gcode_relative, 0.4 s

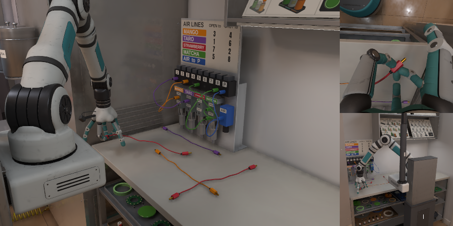R 401 435 70, 3 2 -100, 78 63 4, 10, tips 0 -14 132, 89 -29 145, 5 12 132, -6 10 131, -89 -29 146. Base. Camera -85 -710 594, 55 77 -32, 81 -58 0

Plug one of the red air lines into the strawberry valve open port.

G91 G1 X16.2 Y-5.9 Z-36.6 A-1.5 B1.3 C-6.2 S0.0
